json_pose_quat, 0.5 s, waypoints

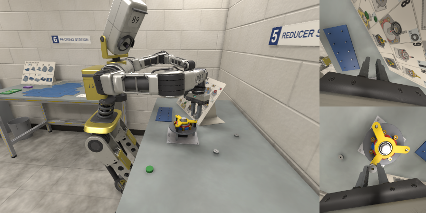R 463 -118 140, 0 0 -100, -66 75 0, 24. L 461 161 148, 0 0 -100, 88 -48 0, 18. Base. Camera 275 -854 485, 0 93 -38, 100 0 1
{"right": {"position": [0.463, -0.118, 0.140], "rotation": [0.003, 0.351, -0.936, 0.000], "gripper": 0.024}, "left": {"position": [0.461, 0.161, 0.148], "rotation": [0.002, -0.860, -0.511, -0.001], "gripper": 0.018}, "base": [0.000, 0.000, 0.000]}

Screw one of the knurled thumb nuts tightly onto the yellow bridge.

{"right": {"position": [0.467, -0.113, 0.129], "rotation": [0.000, 0.385, -0.923, -0.001], "gripper": 0.014}}
